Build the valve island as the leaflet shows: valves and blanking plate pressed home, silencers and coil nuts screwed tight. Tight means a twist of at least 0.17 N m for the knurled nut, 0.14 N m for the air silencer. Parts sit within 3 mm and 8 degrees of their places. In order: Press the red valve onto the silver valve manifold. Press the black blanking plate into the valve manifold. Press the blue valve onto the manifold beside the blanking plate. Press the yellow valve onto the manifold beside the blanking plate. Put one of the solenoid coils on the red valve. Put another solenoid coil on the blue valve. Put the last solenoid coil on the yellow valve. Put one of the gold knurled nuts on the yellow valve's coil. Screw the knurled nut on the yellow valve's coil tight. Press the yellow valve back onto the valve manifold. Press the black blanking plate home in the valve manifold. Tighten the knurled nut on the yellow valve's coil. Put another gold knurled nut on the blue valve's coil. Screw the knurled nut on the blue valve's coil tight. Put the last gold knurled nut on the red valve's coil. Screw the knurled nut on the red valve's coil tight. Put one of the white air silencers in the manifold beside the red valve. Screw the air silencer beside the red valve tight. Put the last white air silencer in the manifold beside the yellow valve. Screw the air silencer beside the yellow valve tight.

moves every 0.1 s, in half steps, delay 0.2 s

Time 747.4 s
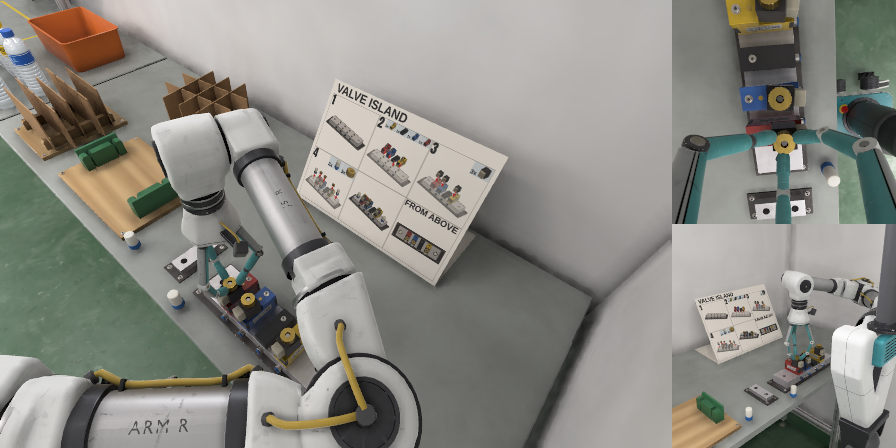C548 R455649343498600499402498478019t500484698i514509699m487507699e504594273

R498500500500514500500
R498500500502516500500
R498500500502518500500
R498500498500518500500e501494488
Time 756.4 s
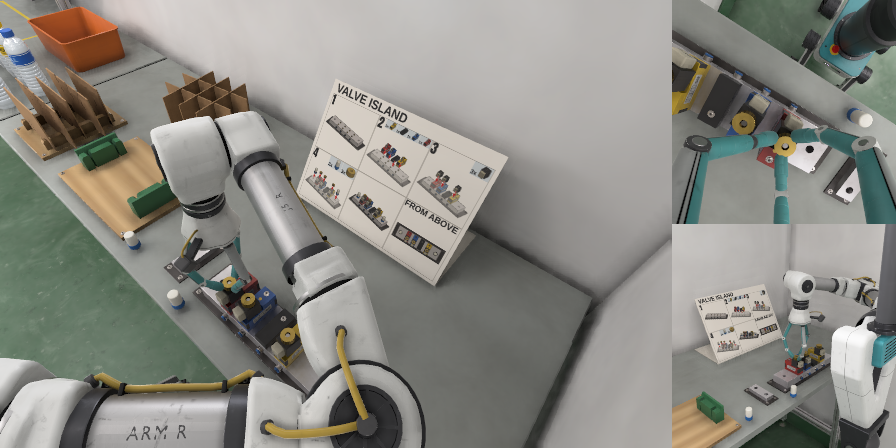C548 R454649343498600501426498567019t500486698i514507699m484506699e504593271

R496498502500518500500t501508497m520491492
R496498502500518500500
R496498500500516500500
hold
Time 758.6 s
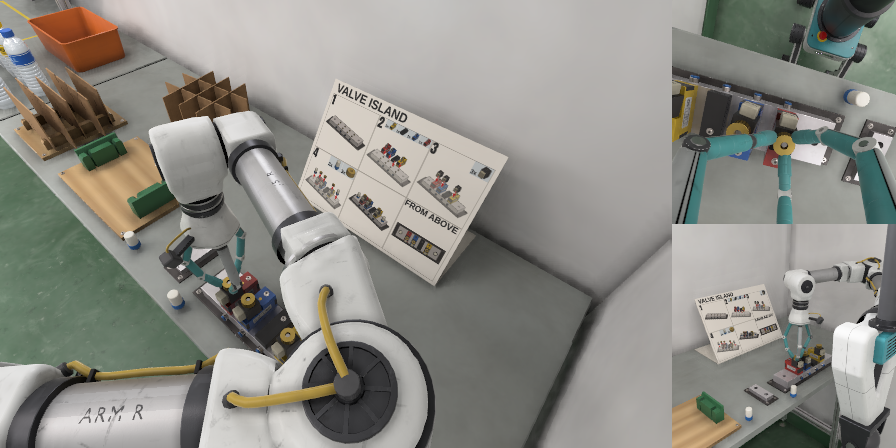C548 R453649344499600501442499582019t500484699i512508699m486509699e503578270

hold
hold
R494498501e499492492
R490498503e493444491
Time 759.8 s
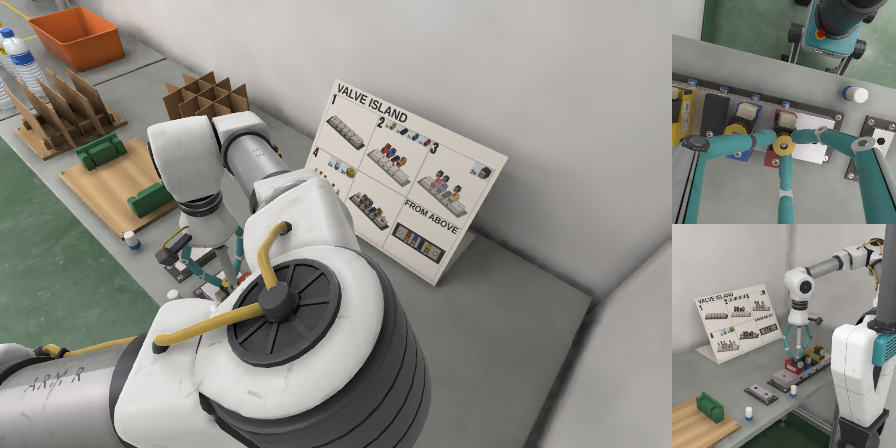C548 R453648344500600501446499584019t500483699i513507699m487510699e498557270

hold
hold
hold
R498498500
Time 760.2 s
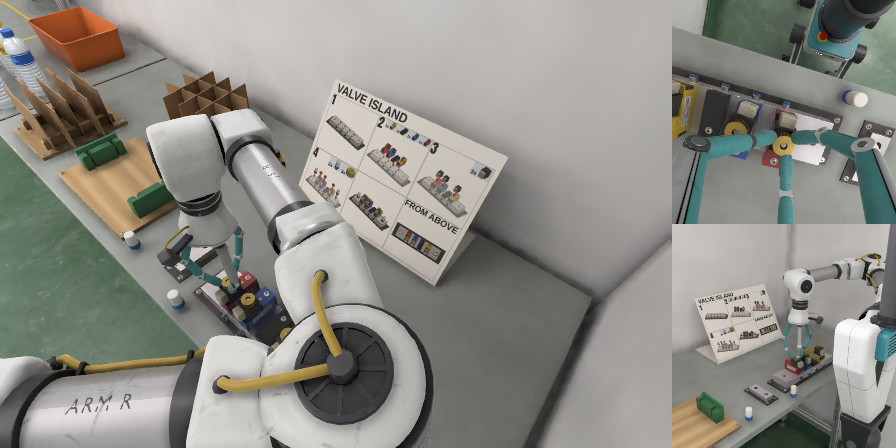C548 R453648344499600501443499582019t500484699i513508699m487510699e501567270

hold
Ri483492493m518488492
hold
Rt500507498i490495496m511492496
Rt500501500i498499500m502499500
Rt500499500i500501500m499501500
Rt500499500i501501500m499501500
Rt500498500i501501500m499501500
Rt500498500i502501500m498501500
Rt500494500i506503500m495502500
Rt500495500m495501500
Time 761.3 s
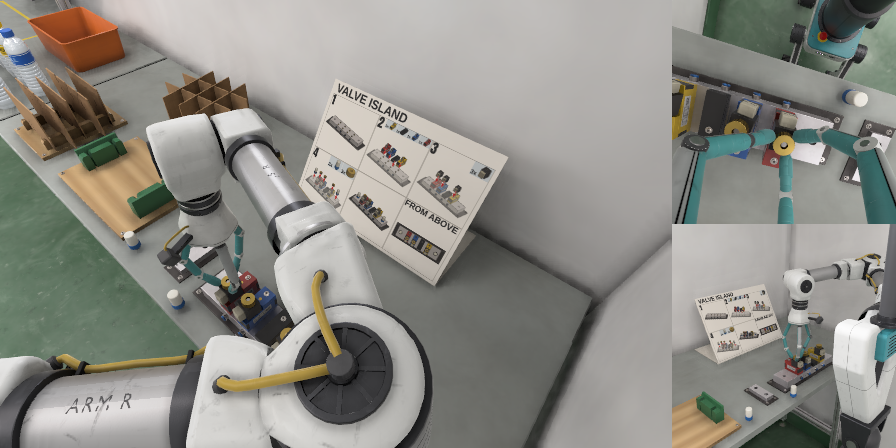C548 R453648344499600501443499582024t500481699i515510699m485511699e501567270

hold
Rm498500500
hold
hold
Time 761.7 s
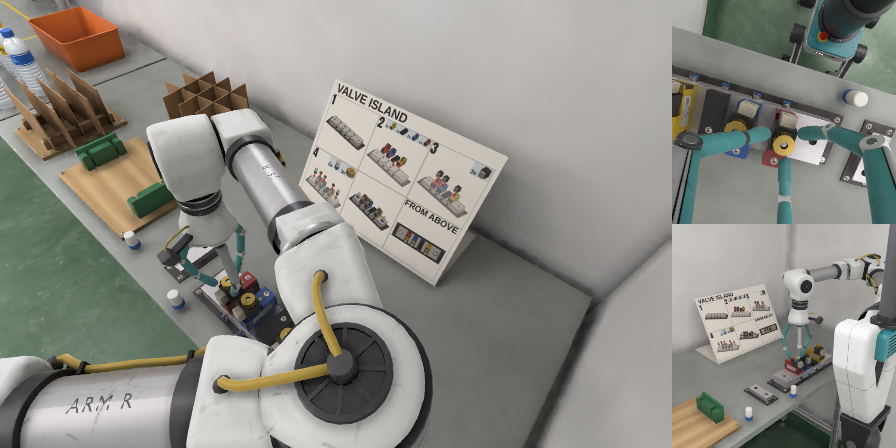C548 R453648344499600501443499582036t500476699i521513699m479513700e501567270

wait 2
R496498500500498500500
R498500500500490500500
R498500500500480500500
R498500498500470498500
R498500498500464498500
R498498498500460498500
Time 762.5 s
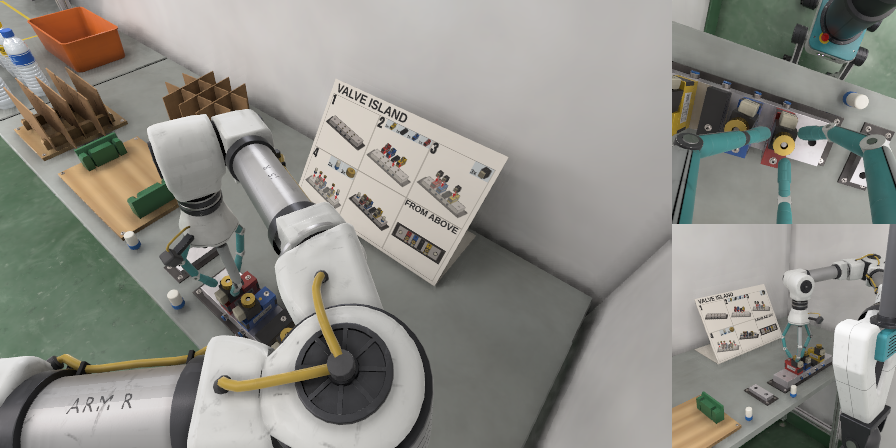C548 R453649344499600501437499578036t500476699i521513699m479513700e501568270

R498498500500460500500
R498498500500458500500
R498498500500458500500
R498496500500458500500e499500492
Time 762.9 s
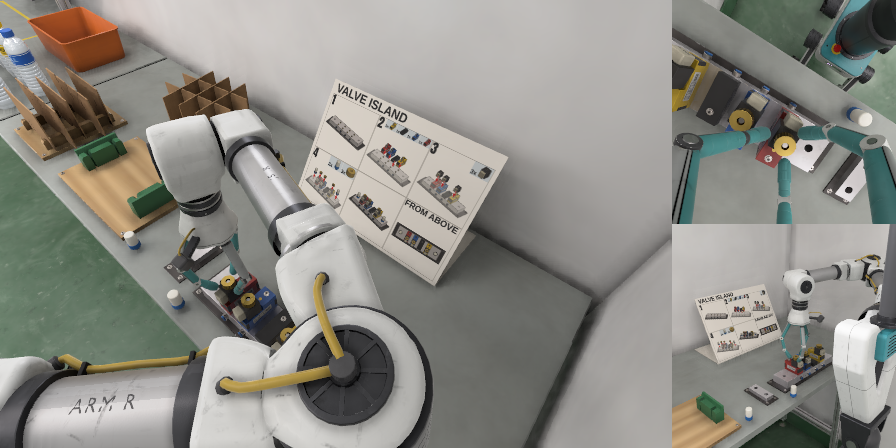C548 R454649344499600500420499561036t500476699i521513699m479513700e501569270

R498496500500460500500
R498498500500460500500
R496498500500460498500
R496498498500458498500
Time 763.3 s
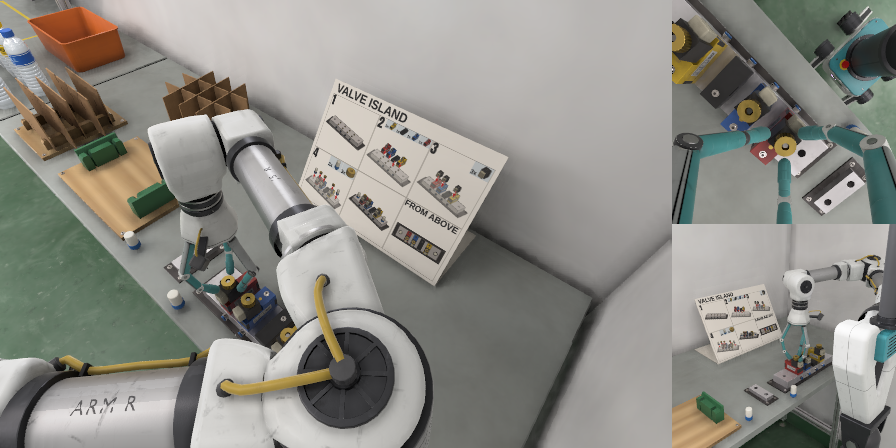C548 R454649344499600500408499538036t500476699i521513699m479513700e501568269

R496498498500458500500
R498498498500458500500
R500498498500460500500
R498498500502460500500
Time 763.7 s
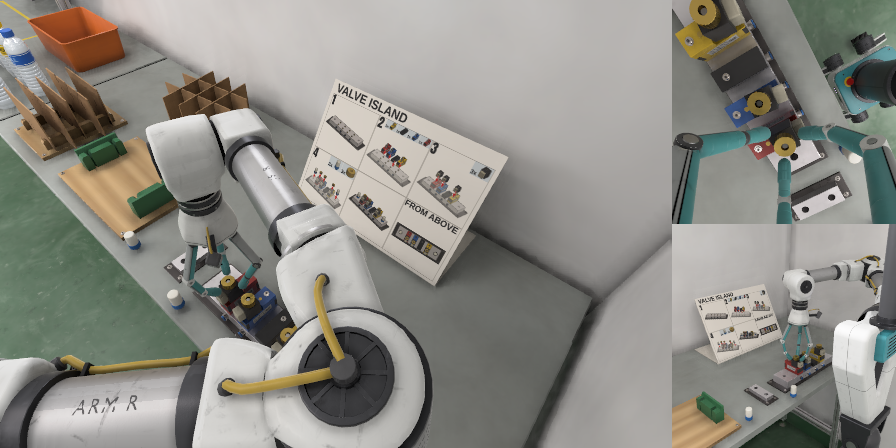C548 R454649343499600500401499513036t500476699i521513699m479513700e501569270

R498498500502460500500e499500490
R498498500500458498500
R498498498500462498500
R496500498500468500500
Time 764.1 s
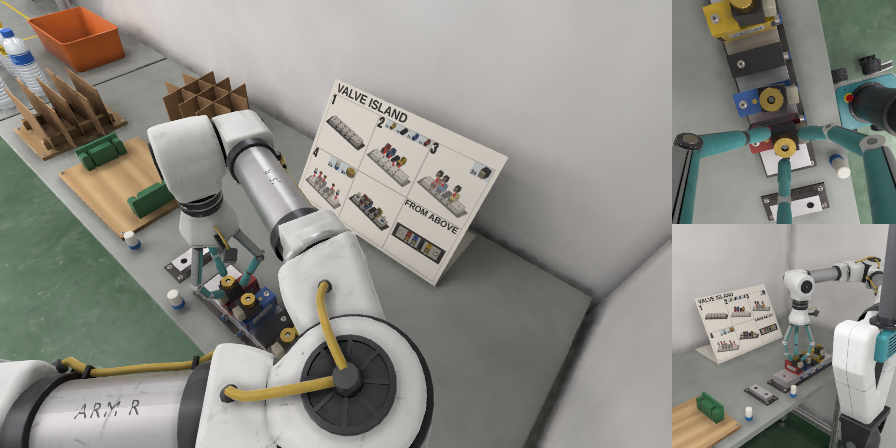C548 R454649343499600500401499488036t500476699i521513699m479513700e501569269

R498498500500478500500
R498496500500488500500
hold
hold
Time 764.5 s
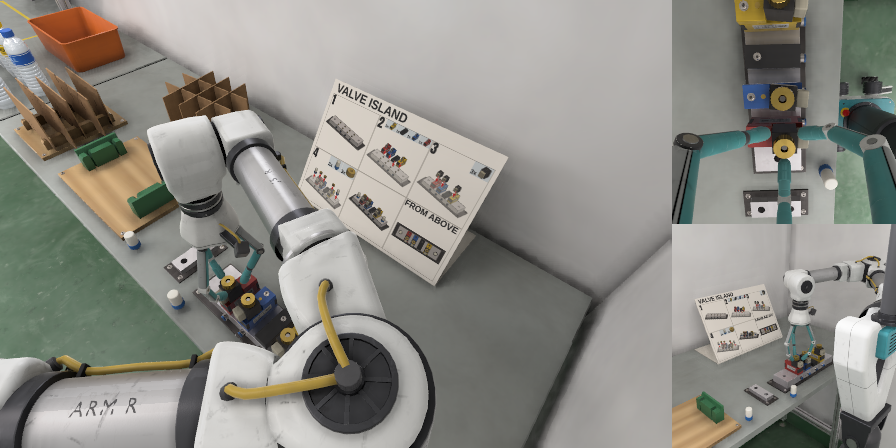C548 R455649343499600500405499470036t500476699i521513699m479513700e501570269

hold
R494498501
R492498503
R490498503
R490498503
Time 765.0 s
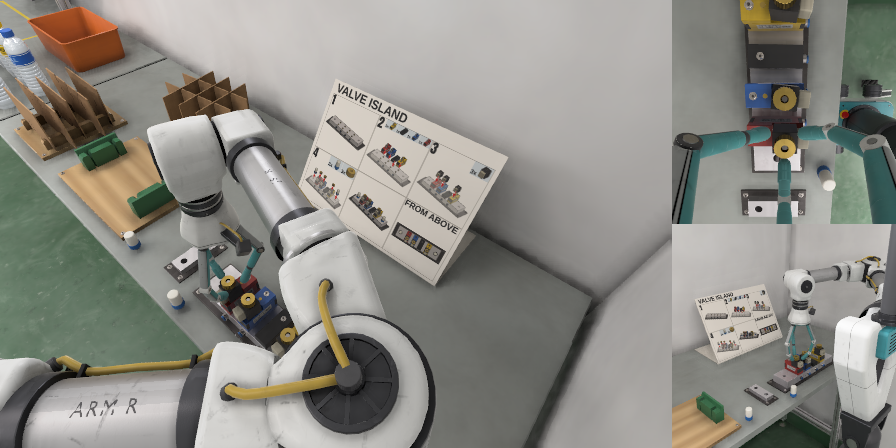C548 R454649343500600500405500469036t500476699i521513699m479513700e501570270

hold
hold
hold
Rt500502500i498498500m502498500
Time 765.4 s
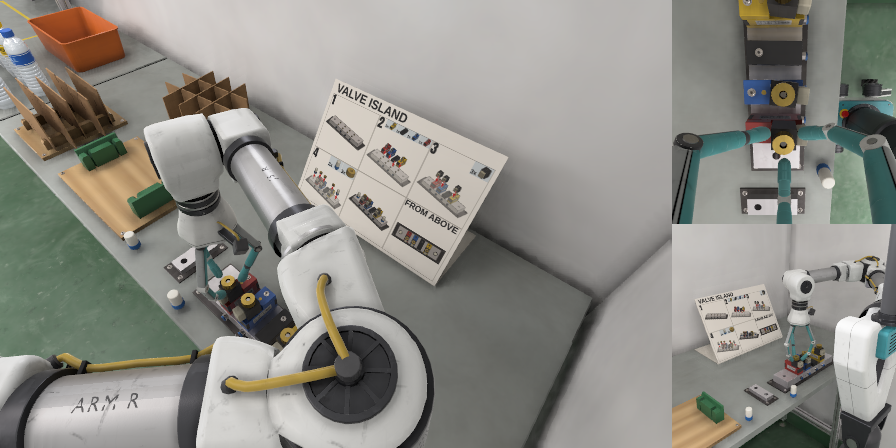C548 R453649344500600500405500469036t500476699i521513699m479513700e501570270

Rt500505500i496497500m504497500
Rm504497500
Rt500505500i496498500m504498500
Rt500505500i496498500m504498500
Rt500499500i496497500m504498500
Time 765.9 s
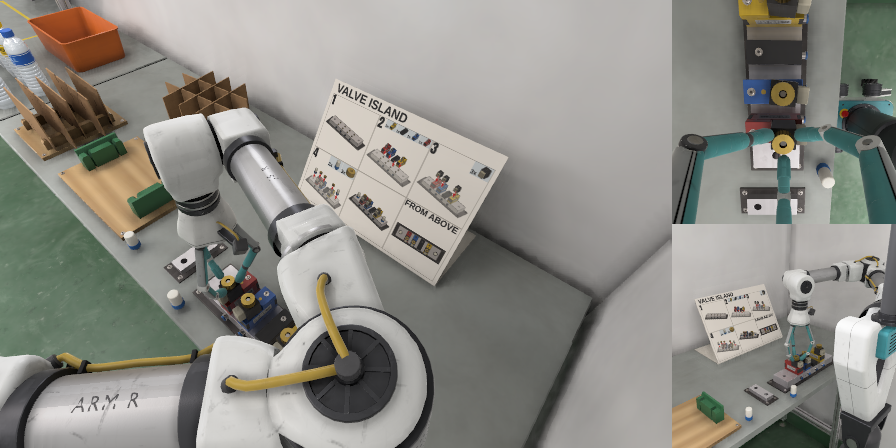C548 R453649344500600500405500469026t500481699i517510700m483509699e501570270

Rt500499500i500499500m504497500
Rt500506498i494496498m505497498
Rt500513497i486492495m512493495
Rt500514496i484490494m514492494
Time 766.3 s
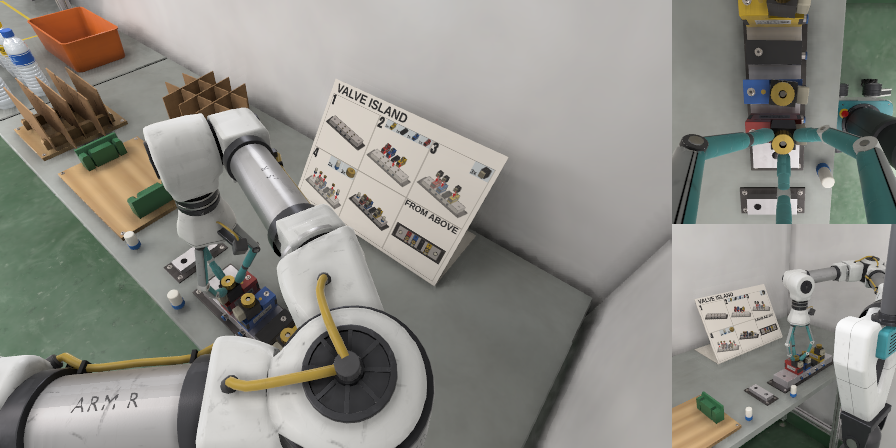C548 R453649344500600500405500469023t500481700i516510700m486508700e501570270

hold
hold
hold
hold
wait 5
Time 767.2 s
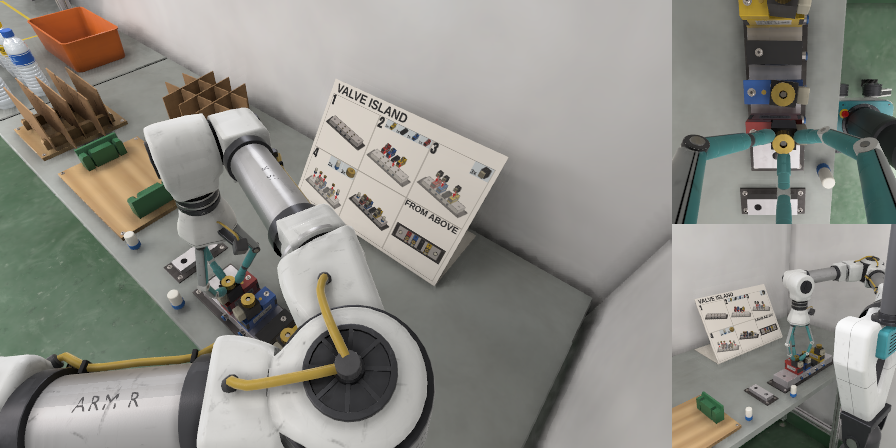C548 R453649344500600500405500469021t500482700i515511700m487507699e501569271

R498500500
R498500498
R500500498
R500502498t500514495i484488493m514492494
Rt500516495i482487492m516491494
R500504500t500517494i480486491m518490493
Rt500518494i480485491m518489492
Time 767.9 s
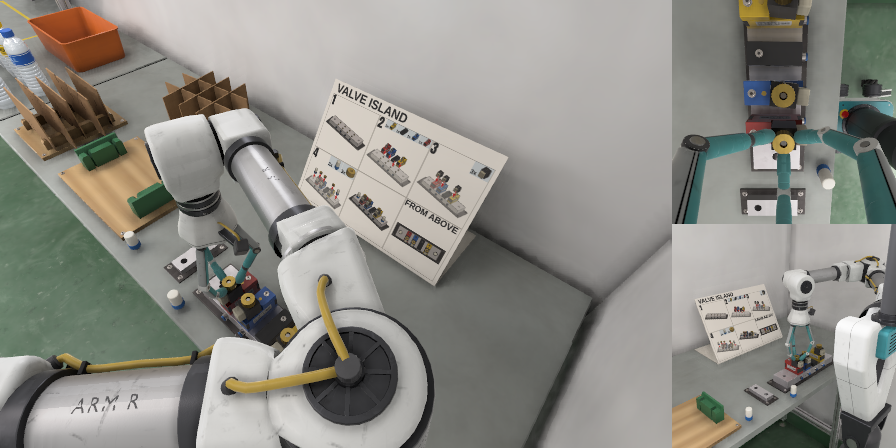C548 R454649344500600500405500469021t500482699i515511700m488507698e502570270

hold
R500504500i481483491
hold
R500506500
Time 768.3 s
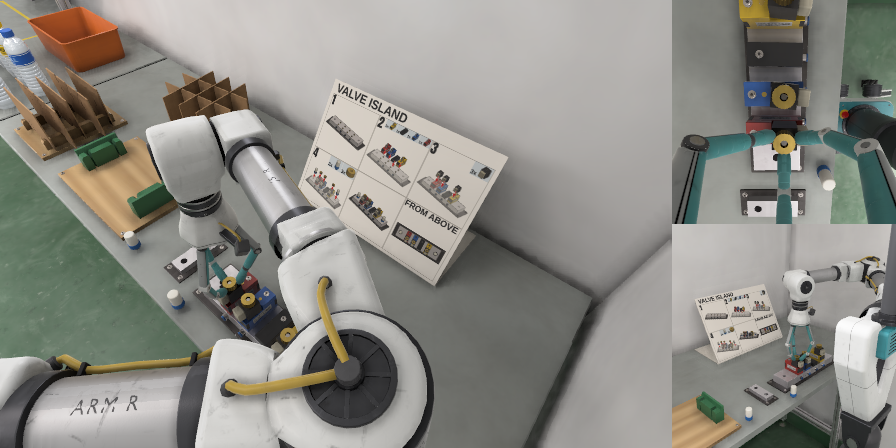C548 R454649344500600500405500469020t500483699i514512700m488507698e502570270

R500506500
Rm516491494
hold
hold
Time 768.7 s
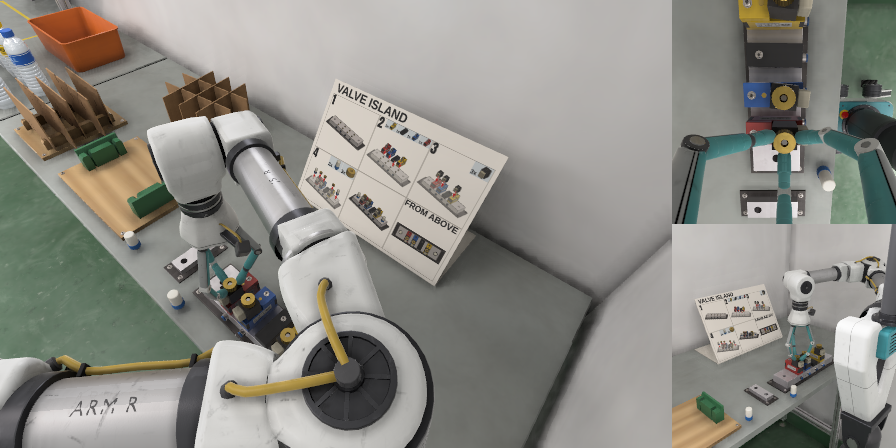C548 R454649343499600500405499469020t500483699i515512700m490507697e502570270

hold
R500504500
Ri480482491
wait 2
Ri481481490m515490494
R500506500
R498508502
hold
R498510502
R500510502
R500512502
hold
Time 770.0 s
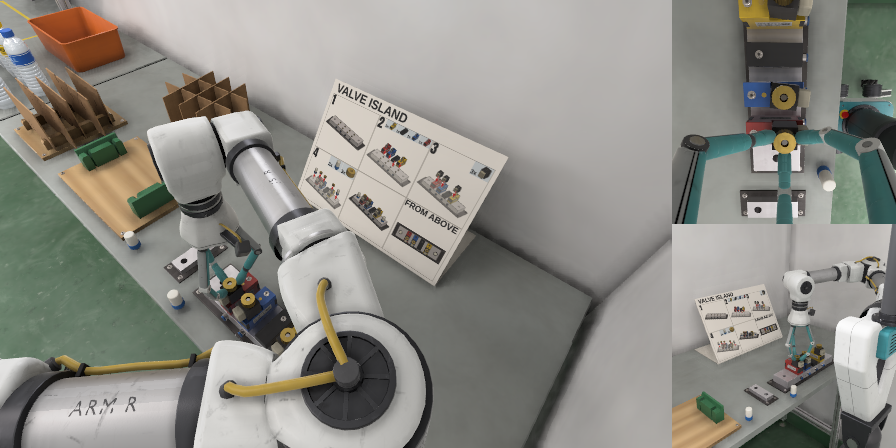C548 R454649344499600500405499469020t500483699i515512699m490507697e502570270

Ri481480491m515491495
R500512500
hold
hold
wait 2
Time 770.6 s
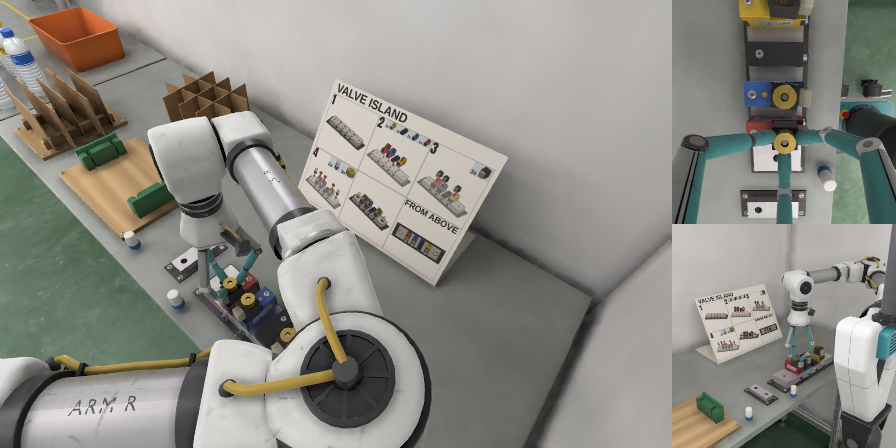C548 R454650344499600500405499469020t500483699i515512699m490507698e502570270

hold
hold
R500510500i482479492m514492495
R500508500
R500504500
R500504498
R498502498
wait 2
Rt500509498i491489496m507496498
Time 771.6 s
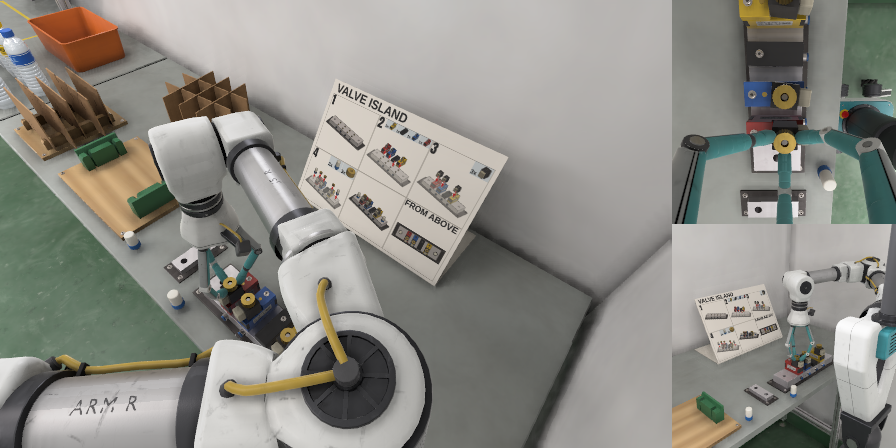C548 R454649344499600500405499469020t500483699i515512699m490507698e502570270

R500502498t500501500i499500500m500500501
R500500498t500499500i501501500m499500500
R502498498t500498500i502501500m499501500
R502496498t500498500i503501500m499501499
Rt500497500i503501500m499501499
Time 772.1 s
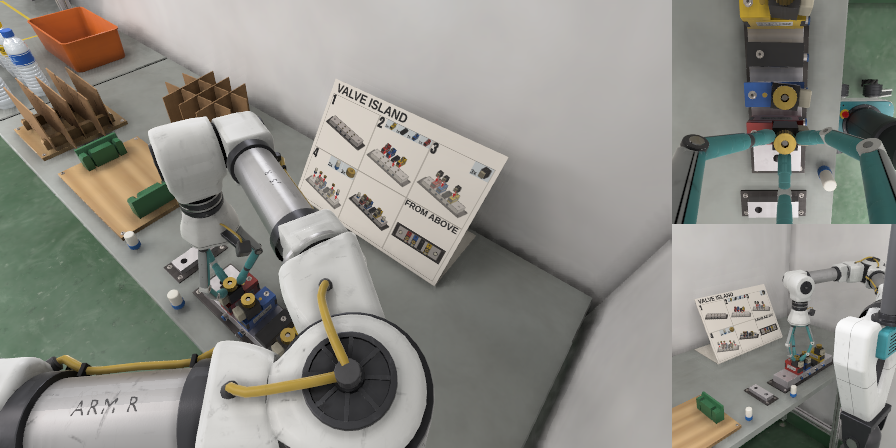C548 R454649344499600500405499469023t500482699i516513699m487508699e502570269

R498496498t500497500i504502500m498501499
Ri502501500
hold
hold
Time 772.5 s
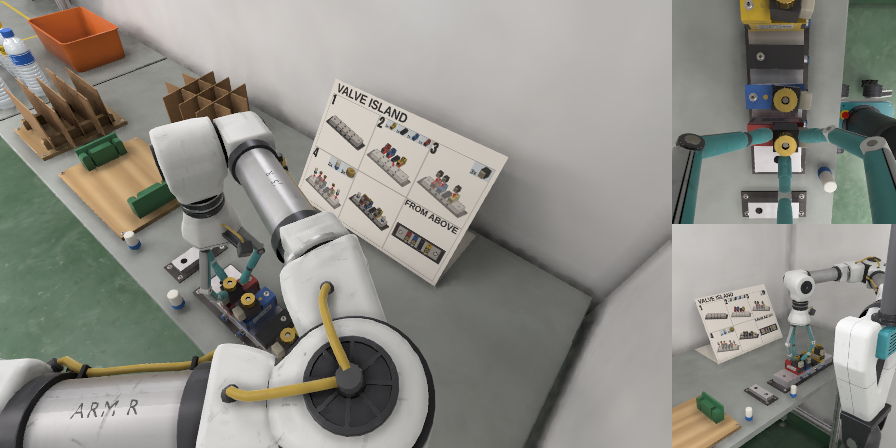C548 R455649343499600500405500469031t500478699i520515699m484510698e502570269

R498496500
R496494500
R496492498
R494492499
Rt500499500i500498500m497501501
Ri501498500m496502501
